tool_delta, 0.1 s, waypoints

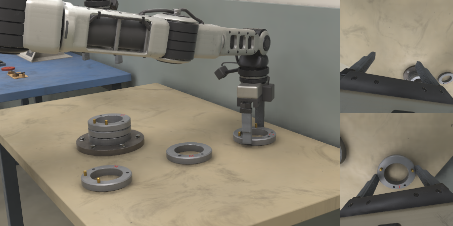R 178 399 1196, 0 100 0, 40 0 92, 99. L -194 252 1439, 0 100 0, 81 0 -59, 110. Base. Camera 420, -1 28 96, 100 4 0

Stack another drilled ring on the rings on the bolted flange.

R500500480500500500490 L500501500500500500500 B499500500
